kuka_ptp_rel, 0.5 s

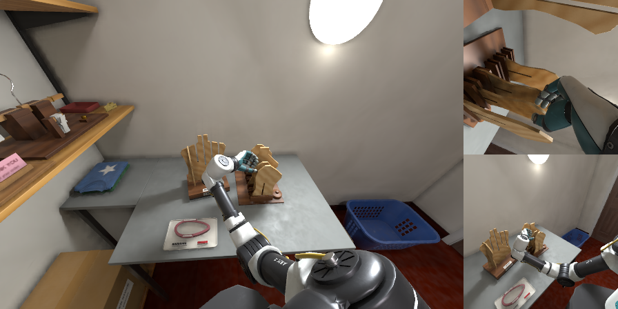R joints 26 5 86 -59 -87 -5, 470 -438 204, -42 -76 -50, 88 -48 0, 16, tips 15 31 125, 21 62 125, 4 63 126, -12 63 121, -27 65 109. Torso joints 361. Base. Head -33 36. Camera 79 -52 696, 66 -44 -61, -54 -84 1

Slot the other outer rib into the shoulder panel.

PTP_REL {A1 -0.92, A2 1.09, A3 -0.04, A4 1.07, A5 0.49, A6 0.84}
